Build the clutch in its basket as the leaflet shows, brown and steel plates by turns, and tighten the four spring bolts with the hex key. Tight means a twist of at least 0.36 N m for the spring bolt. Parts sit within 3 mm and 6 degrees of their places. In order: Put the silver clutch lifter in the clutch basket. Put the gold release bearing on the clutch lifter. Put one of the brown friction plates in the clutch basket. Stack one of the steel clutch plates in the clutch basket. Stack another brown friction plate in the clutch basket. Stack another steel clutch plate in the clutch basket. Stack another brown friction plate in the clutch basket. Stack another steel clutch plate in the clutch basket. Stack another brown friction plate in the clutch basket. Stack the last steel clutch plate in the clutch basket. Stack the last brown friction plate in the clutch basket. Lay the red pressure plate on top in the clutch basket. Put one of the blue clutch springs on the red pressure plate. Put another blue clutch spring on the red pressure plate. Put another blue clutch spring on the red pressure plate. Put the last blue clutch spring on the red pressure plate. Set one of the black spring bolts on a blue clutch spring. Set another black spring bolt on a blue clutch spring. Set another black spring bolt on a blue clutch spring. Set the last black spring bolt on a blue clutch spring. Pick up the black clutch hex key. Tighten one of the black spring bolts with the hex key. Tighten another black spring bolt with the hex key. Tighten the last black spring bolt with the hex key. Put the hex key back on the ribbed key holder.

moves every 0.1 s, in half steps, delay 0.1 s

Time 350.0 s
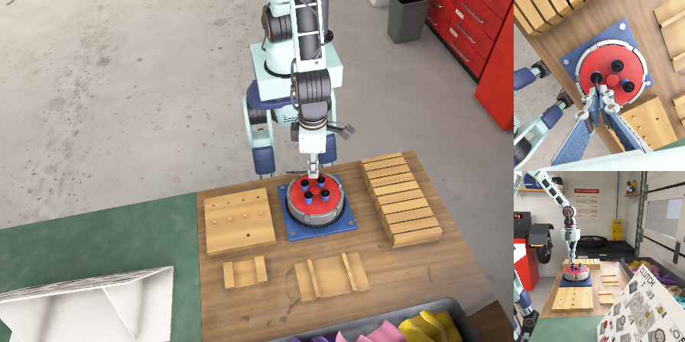C551 R513691397503600502479502402003e508557463

R506502512502576498500
R508502510502578498500
R508502508500566498500
R506502506500554500500
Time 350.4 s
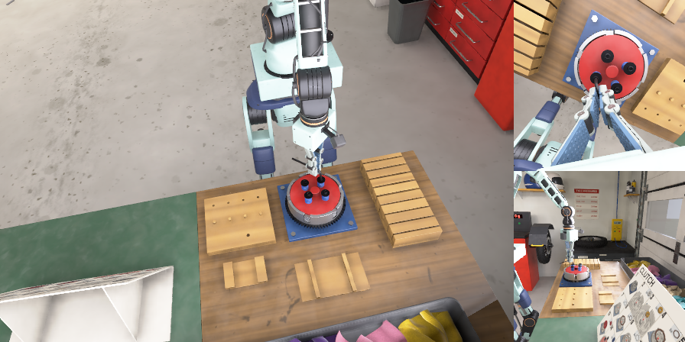C551 R511692399504600500430503429003e511557464

R506502506500544500500
R504502504500532498500
R502502502500518498500
hold
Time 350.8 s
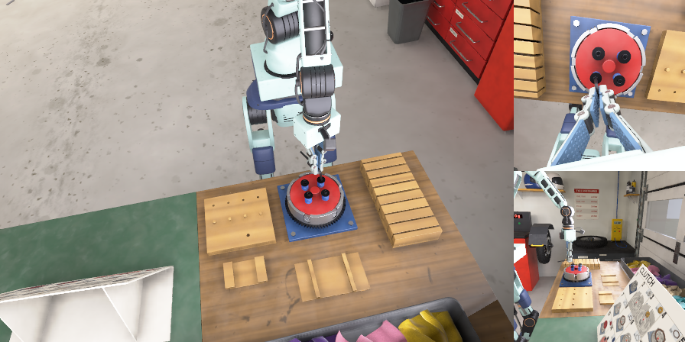C551 R511691400503600499412502453003e513557465

hold
R502502502500510500500
R502502502500516500500
R504502504498524498500
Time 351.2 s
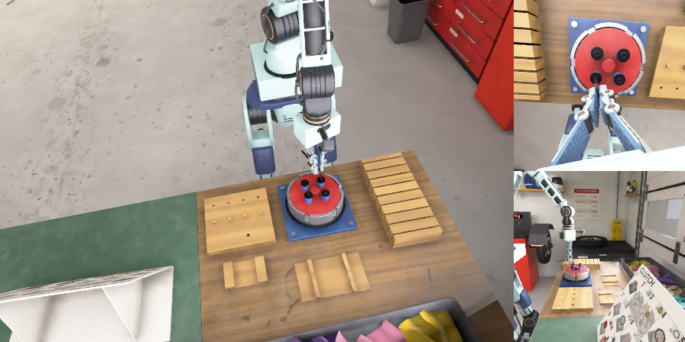C551 R511691400503600499410502458003e513557465

R506502504498532498500e512500504
R510502504500546498500
R512502504500558500500
R514502502500570500500
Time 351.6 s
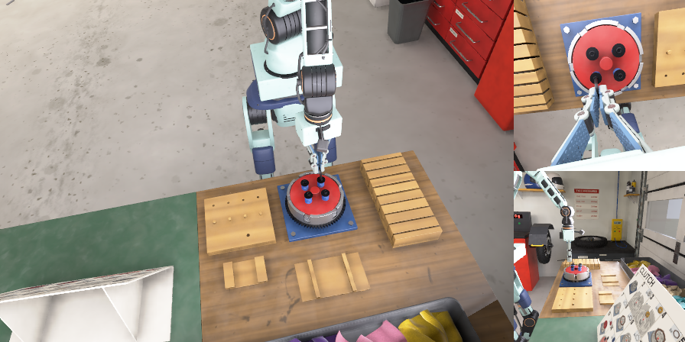C551 R511692401503600498402503479003e516557466

R516502500500576498500
R516502498498578498500
R516502496498578498500
R514502494498578500500
